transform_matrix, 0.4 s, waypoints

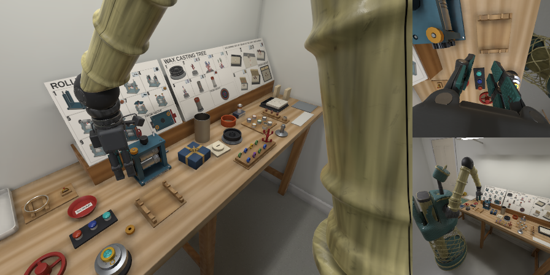R 594 -1 179, 0 0 -100, -100 1 0, 38. Base. Head -26 35. Camera 129 -38 568, 73 -36 -58, -44 -90 0
matrix: -0.012 -1.000 0.002 0.594 -1.000 0.012 0.000 -0.001 0.000 -0.002 -1.000 0.179; gripper: 0.038
base: 0.000 0.000 0.000
head: -0.451 0.618

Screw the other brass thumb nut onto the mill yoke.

matrix: 0.459 -0.888 0.001 0.547 -0.888 -0.459 0.001 0.017 -0.001 -0.002 -1.000 0.140
head: -0.449 0.618
